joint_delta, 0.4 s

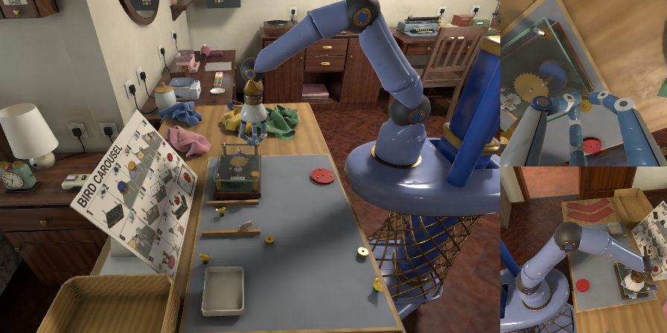R joints 1 30 -9 96 6 54 138, 540 -66 98, 0 0 -100, -87 -49 0, 13, tips 0 -12 144, 11 10 146, -11 -11 138. Torso joints 514. Base. Camera 556 849 648, 0 -81 -58, -100 2 -3

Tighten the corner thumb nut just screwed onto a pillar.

R498485497490496528500501t500499500i502500500m498502500 B500500500
